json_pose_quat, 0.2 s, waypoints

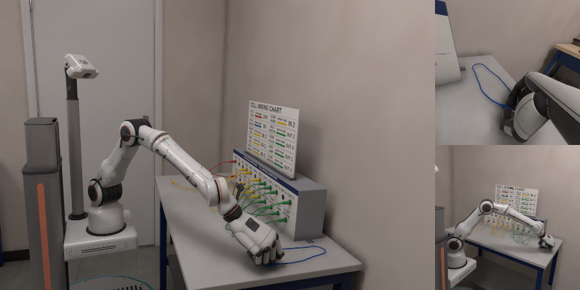R 532 -574 -3, 29 19 -94, 53 -85 -1, 0, tips 24 53 153, 27 79 156, 9 61 95, -14 58 85, -30 57 77. Base. Camera 16 -1390 573, 37 91 -20, 93 -37 4
{"arm": {"position": [0.532, -0.574, -0.003], "rotation": [0.051, -0.946, -0.273, -0.166], "gripper": 0.000, "thumb": [0.024, 0.053, 0.153], "index": [0.027, 0.079, 0.156], "middle": [0.009, 0.061, 0.095], "ring": [-0.014, 0.058, 0.085], "little": [-0.030, 0.057, 0.077]}, "base": [0.000, 0.000, 0.000]}

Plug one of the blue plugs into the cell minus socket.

{"arm": {"position": [0.532, -0.574, -0.004], "thumb": [0.027, 0.066, 0.147], "index": [0.029, 0.066, 0.149], "middle": [0.009, 0.061, 0.091], "ring": [-0.014, 0.059, 0.081], "little": [-0.030, 0.058, 0.074]}}
